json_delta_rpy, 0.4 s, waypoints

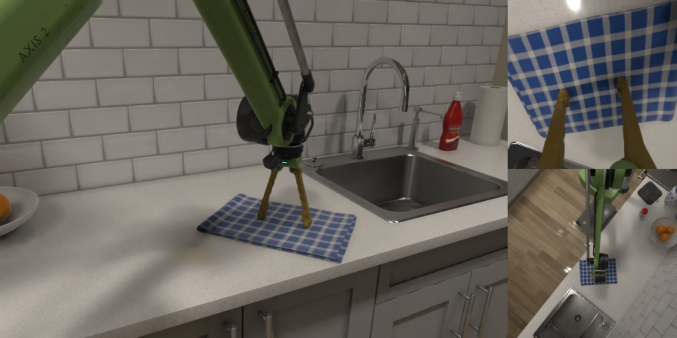R 706 487 925, -1 0 -100, -68 73 0, 96. Camera 251 -263 1352, 42 85 -33, 90 -44 1

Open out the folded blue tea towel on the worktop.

{"arm": {"position": {"x": 9.6, "y": -20.3, "z": -1.5}, "rotation": {"roll": 0.2, "pitch": -0.2, "yaw": 26.3}}}
